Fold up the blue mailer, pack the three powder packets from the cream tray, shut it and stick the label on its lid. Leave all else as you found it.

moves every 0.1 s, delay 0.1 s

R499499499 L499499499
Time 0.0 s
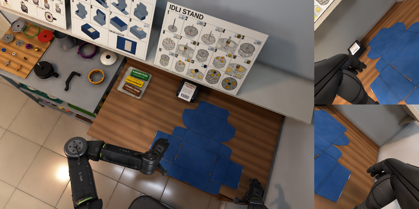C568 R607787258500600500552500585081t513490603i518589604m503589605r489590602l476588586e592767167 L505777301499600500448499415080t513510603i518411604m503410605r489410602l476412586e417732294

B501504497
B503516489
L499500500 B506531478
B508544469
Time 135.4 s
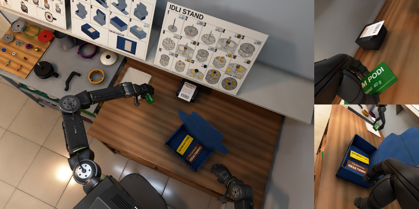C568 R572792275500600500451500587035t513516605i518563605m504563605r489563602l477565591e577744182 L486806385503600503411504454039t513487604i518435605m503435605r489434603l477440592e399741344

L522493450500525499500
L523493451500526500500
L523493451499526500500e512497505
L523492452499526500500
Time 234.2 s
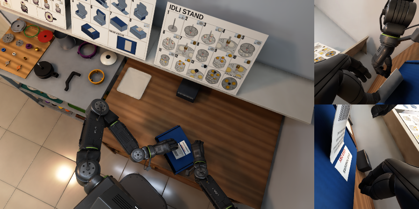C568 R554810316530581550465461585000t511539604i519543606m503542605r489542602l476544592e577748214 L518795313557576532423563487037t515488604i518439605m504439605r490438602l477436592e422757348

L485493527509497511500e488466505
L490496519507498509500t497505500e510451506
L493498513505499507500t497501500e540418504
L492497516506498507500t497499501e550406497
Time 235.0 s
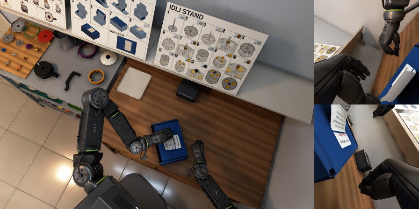C568 R554810316530581550465461585000t511539604i519543606m503542605r489542602l476544592e577748214 L512792325544579543415552491044t511491604i518435605m504434605r490434602l477432592e431723348

hold
Lt501498500
hold
hold
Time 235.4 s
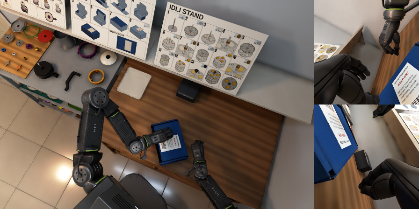C568 R554810316530581550465461585000t511539604i519543606m503542605r489542602l476544592e577748214 L512792325543579543415552491040t513487604i518435605m504434605r490434602l477432592e432723348

hold
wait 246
R493487500 L493495519497500495500e461511502
R486477501498500502500t502506498i499495498m501498499 L487492537494501491500e427523499
R478474504493501505500t502496500i500503499m501504499r500506500l500505500 L482490547493501489500e412531494
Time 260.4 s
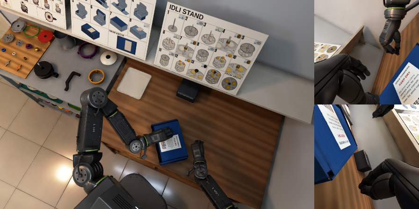C568 R553807316529582550465461585000t511539604i519543606m503542606r489542602l476544592e578745215 L511791329546579541417554490040t513487604i518435605m504434605r490434602l477432592e423726349

R474481506488501509500t501495501i499502500m500503500r500503500l501503500 L481492545493501490500e423529489
R473488507484502511500t501490501i500508500m500508500r500508500l501507500 L484493539494501491500e440528486
R474493506482502513500t501495501i500502500m500503500r500502500l500502500 L489493534495501492500e454525486
R473495506481503514500t500492500i500507500m500507500r500507500l500506500 L490493532495501492500e462522486
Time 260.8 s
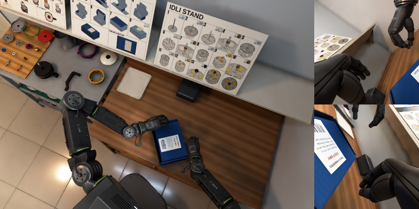C568 R544802318521591536470471591005t512531605i518548605m503549605r489549602l477550592e575732224 L506789343555576535423562486040t513487604i518435605m504434605r490434602l477432592e400735345

R472495506481503514500t500498500i499501500m500501500r500501500l500502500 L489493531495500492500e468518487
R471495507480503514500t500493500i499507500m500506500r500506500l500507500 L487493530495500492500e474515487
R472496507480503514500t500489500i500510500m500510500r500509500l500508500e458450544 L487493530495500492500e478513488
R473498506482503513500t500487500i500513500m500513500l500510500e453454543 L487493530495501492500
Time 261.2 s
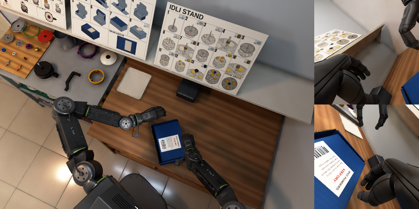C568 R534802320506599514477487596017t512525605i518554605m503554605r489555602l477556592e565716237 L503787353562573530429568483040t513487604i518435605m504434605r490434602l477432592e390740340

R474502505484503512500r500509500l500509500e451462540 L488493531495501493500
R476512503489502509500e474492528 L488493531495501493500
R480520501e498520514 L489494530496500493500
R487519498e512529503 L492495521497500495500
